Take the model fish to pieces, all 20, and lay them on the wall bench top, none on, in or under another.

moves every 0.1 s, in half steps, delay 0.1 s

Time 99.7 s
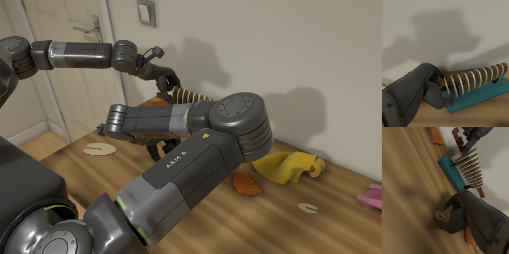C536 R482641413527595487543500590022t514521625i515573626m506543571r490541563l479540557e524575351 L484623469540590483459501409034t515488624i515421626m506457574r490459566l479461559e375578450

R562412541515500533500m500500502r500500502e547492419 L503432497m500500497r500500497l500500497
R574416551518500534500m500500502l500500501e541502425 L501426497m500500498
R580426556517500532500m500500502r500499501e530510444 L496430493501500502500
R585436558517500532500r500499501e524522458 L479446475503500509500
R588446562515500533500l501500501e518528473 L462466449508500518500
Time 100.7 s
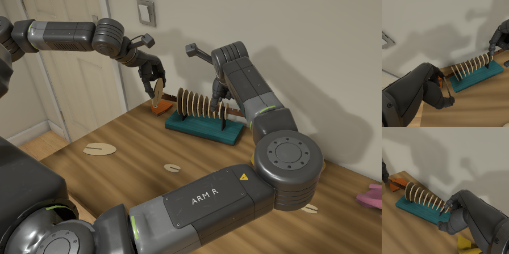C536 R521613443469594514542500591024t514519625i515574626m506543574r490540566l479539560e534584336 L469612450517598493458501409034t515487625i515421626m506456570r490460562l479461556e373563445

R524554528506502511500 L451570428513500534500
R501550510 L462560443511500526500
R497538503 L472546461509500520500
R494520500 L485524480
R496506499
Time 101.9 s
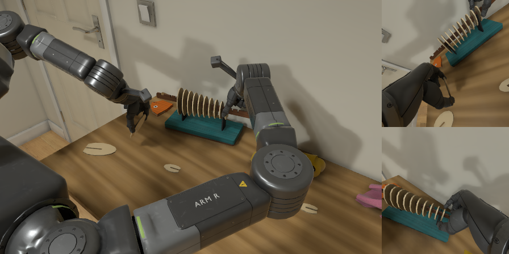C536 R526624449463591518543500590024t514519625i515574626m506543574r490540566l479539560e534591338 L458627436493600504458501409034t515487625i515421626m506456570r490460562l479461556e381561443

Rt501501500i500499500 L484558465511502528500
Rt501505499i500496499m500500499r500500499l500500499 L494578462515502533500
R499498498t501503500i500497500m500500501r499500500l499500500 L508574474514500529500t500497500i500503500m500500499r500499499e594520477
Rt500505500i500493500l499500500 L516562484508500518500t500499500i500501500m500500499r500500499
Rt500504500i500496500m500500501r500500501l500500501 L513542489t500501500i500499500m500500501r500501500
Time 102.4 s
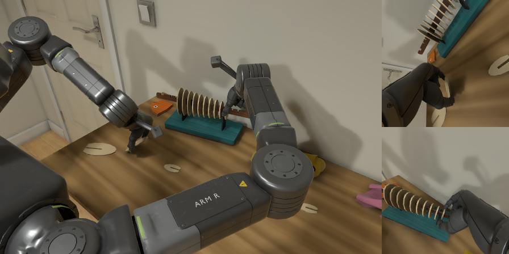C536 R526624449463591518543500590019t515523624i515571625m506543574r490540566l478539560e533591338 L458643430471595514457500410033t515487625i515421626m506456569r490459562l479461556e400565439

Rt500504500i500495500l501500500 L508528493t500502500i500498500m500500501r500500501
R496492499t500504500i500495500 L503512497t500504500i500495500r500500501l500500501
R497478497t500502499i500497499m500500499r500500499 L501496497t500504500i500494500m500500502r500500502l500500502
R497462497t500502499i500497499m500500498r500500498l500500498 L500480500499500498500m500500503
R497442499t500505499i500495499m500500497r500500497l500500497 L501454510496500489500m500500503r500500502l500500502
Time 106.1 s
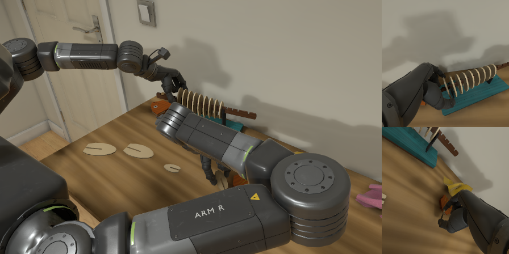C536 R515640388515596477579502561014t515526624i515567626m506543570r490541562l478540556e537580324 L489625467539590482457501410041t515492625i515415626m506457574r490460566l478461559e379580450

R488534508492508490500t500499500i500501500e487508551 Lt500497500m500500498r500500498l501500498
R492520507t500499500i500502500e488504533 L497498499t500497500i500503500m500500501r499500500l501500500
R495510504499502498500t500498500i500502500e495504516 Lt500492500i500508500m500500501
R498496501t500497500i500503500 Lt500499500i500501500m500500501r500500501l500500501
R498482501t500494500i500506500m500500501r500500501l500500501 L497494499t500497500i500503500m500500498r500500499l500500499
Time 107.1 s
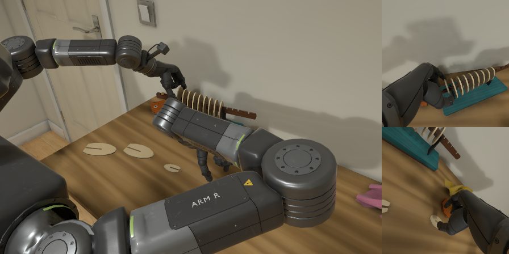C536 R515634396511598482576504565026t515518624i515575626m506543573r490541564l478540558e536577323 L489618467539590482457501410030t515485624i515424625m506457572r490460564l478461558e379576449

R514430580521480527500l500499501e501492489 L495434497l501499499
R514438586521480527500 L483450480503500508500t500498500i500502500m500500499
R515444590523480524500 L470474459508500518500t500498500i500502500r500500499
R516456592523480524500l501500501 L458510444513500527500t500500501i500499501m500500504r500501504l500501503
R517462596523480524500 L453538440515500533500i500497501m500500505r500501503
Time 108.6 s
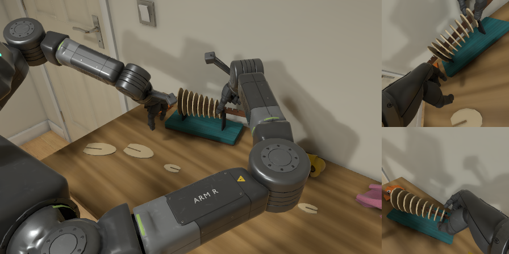C536 R522624451462591518542500591026t515518624i515575626m506543574r490541566l479539560e533590340 L470634446487599507457501410025t515481625i516425626m506457574r490460566l479461559e392566443

hold
hold
hold
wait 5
Rt500506500i500494500
Rt500511500
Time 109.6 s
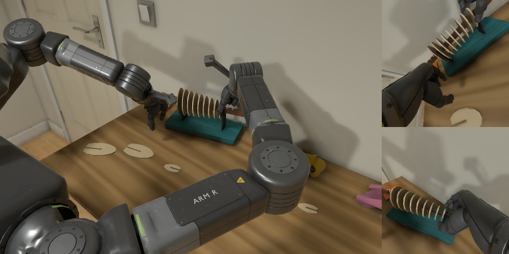C536 R521624451462591518542500591026t515518624i515575626m506543574r490541566l479539560e533591340 L470634446487599507457501410025t515481625i516425626m506457574r490460566l479461559e392566443

Ri500494500
Rt500504500i500493500
Ri500495499
Rt500502499i500494498m500500498r500500498l500500498
Ri500496499m500500497r500500497
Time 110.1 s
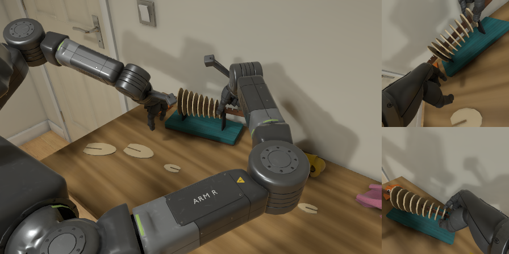C536 R521624451462591518542500591016t515525625i515569626m506543574r490541566l479539560e533591340 L470634446487599507457501410025t515481625i516425626m506457574r490460566l479461559e392566443

Rt501505499l500500497
Rt501504499m500500497r500500498 L499484503496500495500t499505500i499495500
L501460510492500484500t499511500i499490500
R497486499 L507436521487500473500
R497470499 L514424531486500469500t500507500
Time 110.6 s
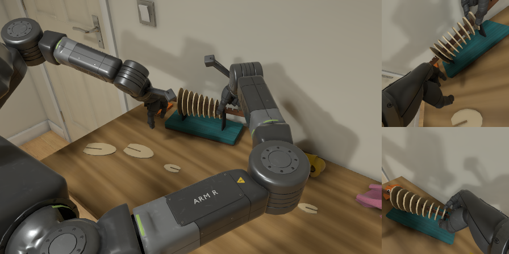C536 R521624451462591518542500591016t515525624i515569626m507543570r491541562l479539557e533590340 L471629447494600503457501410035t515488625i515418626m506457574r490460566l479461559e386565444

R497448499 L522422541485500467500e453500509
R497430499 L529428549484500465500e461506509
R497432484498500494500 L535442556484500465500e474518511
R496450457494500487500 L542458562484500465500e489528512
R497484427488500477500 L543486560487500466500
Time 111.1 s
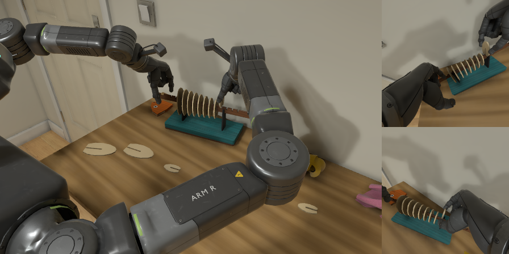C536 R521611449465592517542499591016t515525624i515569626m507543570r491541562l479539557e533583338 L480612459523597489457500410041t515492625i515415626m506457574r490460566l479461559e378568447

R497518408486500469500 L538524546489500472500
R496542404484500465500 L528554529492500482500
R495556409482500466500t499504499r499501499l500500499 L516562511
R494558424484500470500e510498461 L506554500499500496500
R494548445488500477500e505498477 L501540496
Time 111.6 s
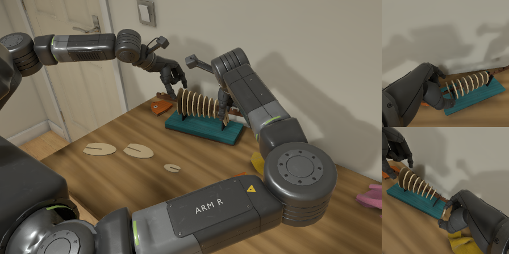C536 R521619426491599505543500590016t515525624i515569626m507543570r490541562l479540556e537581324 L489621467539590481457500410041t515492625i515415626m506457574r490460566l479461559e379578450

R495532466492500484500 L497524497
R497516484 L497510499
hold
hold
hold
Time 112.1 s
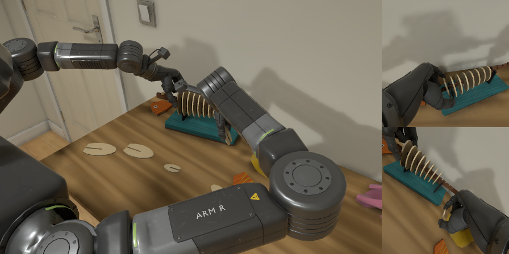C536 R521625420500600500543500590016t514525624i515569626m507543570r490541561l478540556e537581322 L489625467539590481457500410041t515492625i515415626m506457574r490460566l479461559e379580450

hold
hold
L497498499
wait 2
R496514480494500489500
R492534463488500477500
R489556459486500471500
R487566468486500471500 Lt500498500i500501500
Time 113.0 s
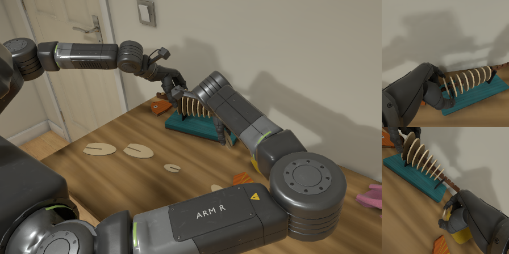C536 R521630415510599495543500590016t514525624i515569626m507543570r490541561l478540556e538582322 L489625467539590481457500410041t515492625i515415626m506457574r490460566l479461559e379580450

R487566481486500471500 Lt501496500i501502500m500500499
R487556494487500473500t501502500i501497499e488504546 Lt500498500i501500500m499500500
R486542502492500482500t500501500i500499500 L496498499t500496500i500505500m499500500
R484530503t500499500i500501500 Lt500496500i500509500m500500501
R488520502499500496500t500499500i500502500 Li500505500m501500500
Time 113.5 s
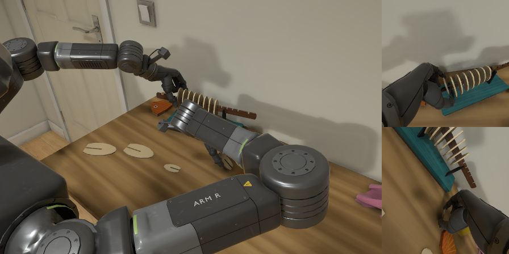C536 R519645412531594485543500590017t514525624i515569626m507543570r490541561l478540556e536584331 L489625467539590481457500410036t515488625i515418626m506457574r490460566l479461559e379580450

R492510501t500498500i500502500 Lt500497500i500505500
Rt500497500i500503500 Li500503499m500500499
Rt500493500i500507500m500500502r500500502l500500502 L499494498m500500497r500500498l500500498
R497490499r500499503 L499484498t500496499i500504499r500500497
R500480500501500502500t501496500m500500504 L500470500m500500497l501500497
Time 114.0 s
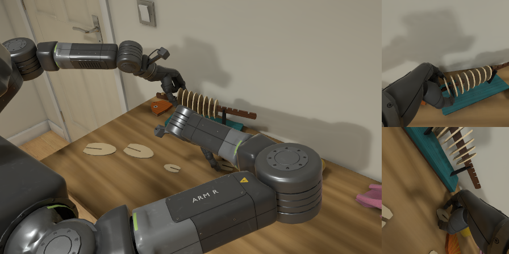C536 R517647413531594485543500590024t514520624i515575626m507543571r490541562l478539557e535585332 L489625467539590481457500410033t515487625i515422625m506457573r490460565l479461558e379579450

R502458506506500511500i500501500r500500502l501500502 L498450501m500500498r500499498l500499498
R502440514509500522500r500500502 L497434499m500500498e504468492
R504422526514500529500 L499426496e503464491
R504416539515500533500 L496432493e501468491
R504418551518500534500 L487446473504500505500
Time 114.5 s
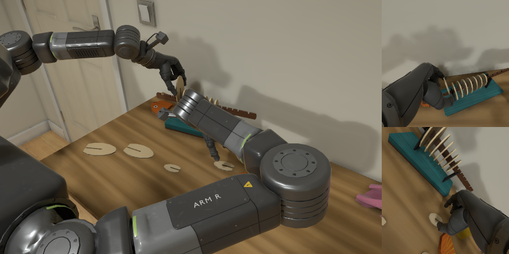C536 R518636416519598490543501590028t515517624i515577626m506543574r490541566l479539559e536582328 L489613467539590481457500410032t515487624i515422625m506456570r490459562l478460556e379574449

R505424559518500534500e496492508 L477464451506500513500
R505432566516500535500e492490520 L474482441507500515500
R505438572516500535500 L477496449506500513500
R503452579518500534500 L486502469
R502466583518500534500 L494500489501500504500
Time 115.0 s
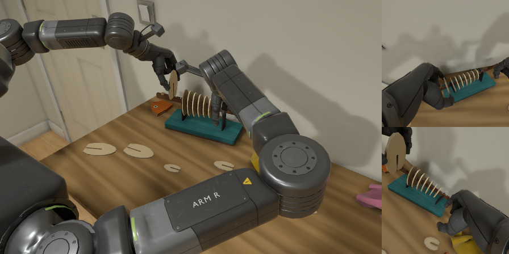C536 R518616434486599506542501591028t515517624i515577626m506543574r490541566l479539559e534581333 L483606456531594486457501410032t515487624i515422625m506457569r490459562l478460556e378566446

R504490581518500534500
R501514573517500532500
R497538547511500520500
R492550521
R493544504
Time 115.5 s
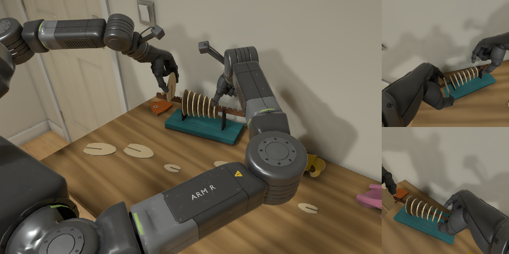C536 R518618452462591517542500591028t515517624i515577626m506543574r490541566l479539559e531590343 L483606456530594486457501410032t515487624i515422625m506457569r490459562l478460556e378566446

R494534500
R497516499
hold
hold
hold
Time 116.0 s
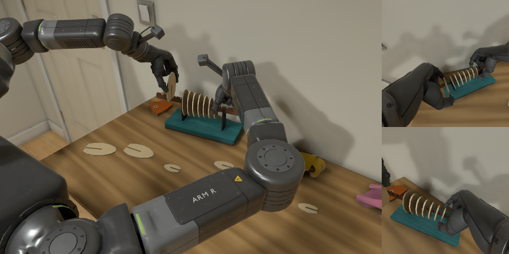C536 R517625453463591518542500591028t515517624i515577626m506543574r490541566l479539559e532592342 L483606456530594486457501410032t515487624i515422625m506457569r490459562l478460556e378566446

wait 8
L487500468505500509500
L475502437509500520500
L464512411513500525500
R499496496 L460522404513500525500e523466480
Re500494500 L457536403511500526500e529468480
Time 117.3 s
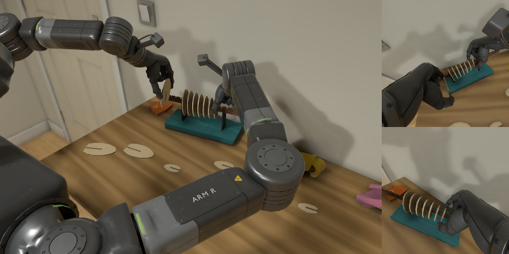C536 R517624453463591518542500591028t515517624i515577626m506543574r490541566l479539559e532592342 L477608443518598493457501410032t515487624i515422625m506457569r490459562l478460556e381560443

L456544405511500526500e539472477
L459552408511500526500e549480477
L462560411511500528500e563488475
L467570418511500528500e577496470
L471576425511500528500e582504469
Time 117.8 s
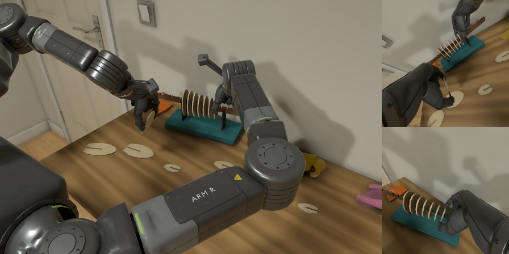C536 R517624453463591518542500591028t515517624i515577626m506543574r490541566l479539559e532591342 L466621421495600503457501410032t515487624i515422625m506457569r490459562l478460556e394555436

L480578439511500526500e586516467
Rt500503500i500496499 L490578451511500526500e588526467
Rt500508500i500490499 L502572468510500524500
Rt500502500i500497500 L512562479508500518500t500497500i501503500r500500499e567548480
Rt500503500i500497500m500500498r500500498l500500499 L515548489506500511500t500499500i500501500r500500499e547560497
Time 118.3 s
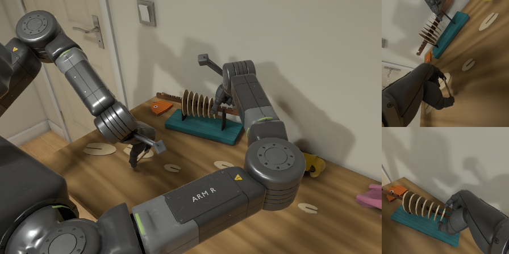C536 R518624452463591518542500591021t515522624i515571625m507543574r490541566l479539559e532591342 L463641408474596513457501410032t515487624i515422625m506457569r490459562l478460556e415562428

Rt500502500i500501500m500500501r500499500l500500501 L513534494t500501500i500499500r500500501e528562508
Rt500504500m500500501r500500501 L509520495t500502500i500498500r500500501e514548510
R496492499t500504500l500500501 L503510495t500503500i500497500e508530506
R497478499t500505500 L501496497t500504500i500495500m500500501r500500501l500500501e501512504
R497458499t500502500i500497500m500500499r500500499l500500499 L501482502499500498500m500500503r500500502l500500502
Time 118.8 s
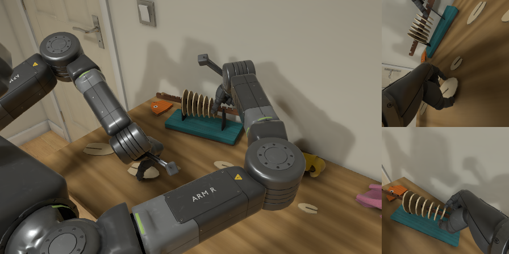C536 R517624453463591518542500591018t515524624i515572625m507543574r490540566l478539560e532590342 L465648407471594515457501410035t515489624i515420625m506457569r491459562l478460556e419572430

R496432499i500496499m500500497r500500497l501500498 L502454514494500489500i500497500m500500504
R494426496t500502499i500494499l501500497 L504432526491500480500r499500502
R500436468498500494500t500503499m500500497r500500497 L511416547489500472500m500500502l500500501
R505460437494500487500t500504499m500500498l500500498 L517414564486500471500r500501501
R515486406492500482500m500500498r500501498 L523418577486500471500r500501501e411480538
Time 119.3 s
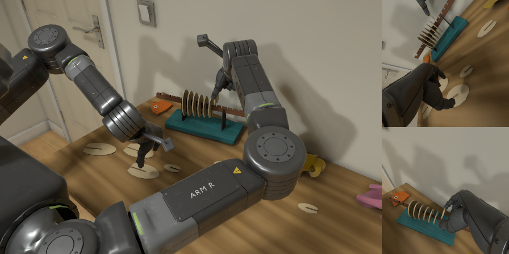C536 R518609448465592517542499591017t515524624i515570625m507543571r490540563l479539557e532583338 L468633414485598508457501410040t515491624i515416625m506457574r490459565l478460558e405566437

R523504391491500478500e531486414 L528424584486500471500l501501501e416496538
R530516387488500477500e527490409 L530434589486500469500e426520537
R532518393488500477500e520494413 L531442593486500469500
R533528396486500477500 L532454597487500468500
R537532395488500477500 L533458601487500468500
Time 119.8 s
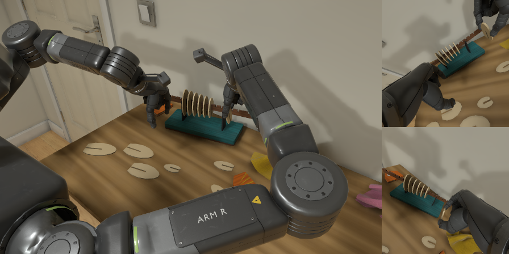C536 R525612421484598509543499590017t515524624i515570625m507543570r490541562l479539556e539582316 L478616435510599495457500410040t515491624i515416625m506457574r490460566l479461559e387569445

R541536396488500477500 L536470604487500468500
R543540400488500477500 L538484603487500468500
R544544403486500477500 L540510594488500470500e490546514
R546546409486498477500 L535534581489500474500e497548511
R545548413488498477500 L525552549492500484500e507544508
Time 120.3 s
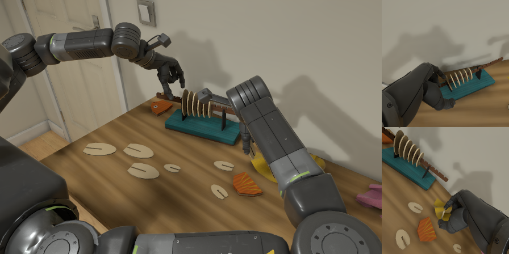C536 R537623395504600498543500590017t515524624i515570625m507543570r490541562l479539556e539587294 L489613460535592483456500410040t515491624i515416625m506457574r490460566l479461559e382580450

R541548421489500478500 L513558519
R532542437492500482500 L506552500
R521534455494500487500 L503536497
R509518476496500493500 L499520498
hold
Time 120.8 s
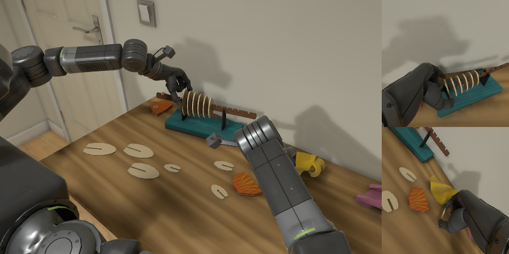C536 R546634378519598491542500591017t515524624i515570625m507543570r490541562l479539556e536592281 L493625465539590481456500410040t515491624i515416625m506457574r490460566l479461559e383586450

hold
hold
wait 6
L496498501
hold
hold
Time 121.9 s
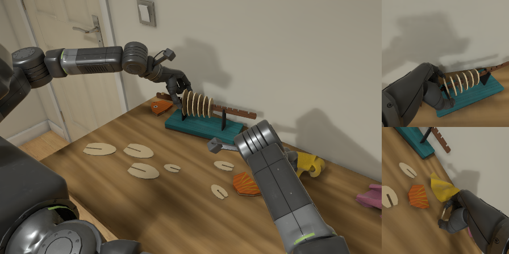C536 R546635378520598490542501591017t515524624i515570625m507543570r490541562l479539556e536592281 L493625465539590481456500410040t515491624i515416625m506457574r490460566l479461559e383587450

hold
R504514488497500492500 Lt500497500i500503500
R508530479493500485500 L496496501t500495500i500504500m500500498r500499498l500500498
R504540480492500484500 Lt500495500i500505500m500500501r500499500l500500501
R497538491493500485500i501498500 Lt500495500i500505500m500500501l500500501
